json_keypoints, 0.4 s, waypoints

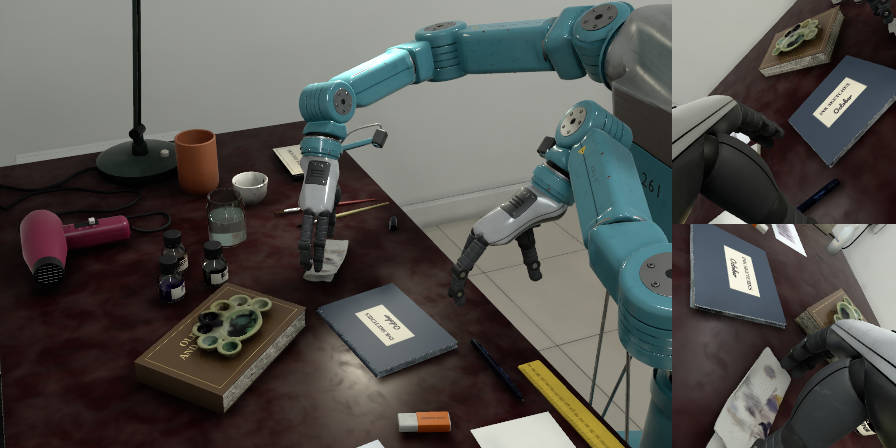R 546 -305 34, -1 -1 -100, 57 82 -1, 84, tips 15 -3 125, 21 96 125, 4 97 125. L 409 -28 105, 0 0 -100, -100 0 0, 96, tips 15 12 123, 21 -106 124, 4 -106 125. Camera 924 713 698, -32 -81 -50, -93 37 0
{"right": {"points": [547.1, -303.4, 153.9, 516.8, -347.6, 34.6, 576.0, -262.0, 33.2], "thumb": [14.9, -2.7, 124.6], "index": [20.9, 96.1, 125.4], "middle": [4.4, 96.8, 124.9]}, "left": {"points": [409.2, -27.8, 225.2, 350.7, -27.6, 105.4, 466.7, -27.7, 104.9], "thumb": [15.2, 12.0, 123.1], "index": [21.2, -105.7, 124.2], "middle": [4.1, -106.2, 125.3]}}

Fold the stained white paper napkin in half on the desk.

{"right": {"points": [547.6, -302.5, 136.7, 517.6, -346.4, 17.3, 576.4, -261.4, 16.1], "thumb": [14.9, -2.4, 124.6], "index": [20.9, 96.5, 125.3], "middle": [4.2, 96.2, 125.2]}, "left": {"points": [408.8, -27.7, 225.1, 350.8, -27.7, 105.1, 466.8, -27.7, 105.1]}}
